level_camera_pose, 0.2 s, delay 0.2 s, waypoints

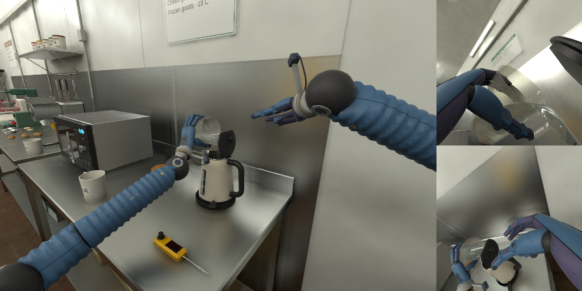R 136 92 615, -70 36 62, 70 14 70, 60, tips 15 4 143, 24 79 142, 6 79 142, -9 32 70. L -54 201 867, 49 4 87, 25 95 -19, 105, tips 14 21 140, 23 -100 142, 5 -99 143, -11 -102 137. Camera 495, 0 29 96, 100 -1 0
R534523404430536562570514570060t500500500i500500500m500500500r500500500 L487550467549504587525595481105t500500500i500500500m500500500r500500500

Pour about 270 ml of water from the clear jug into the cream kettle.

Rt500499500 L487550467549504587523596483091t501471506i500522499m500520497r500504500
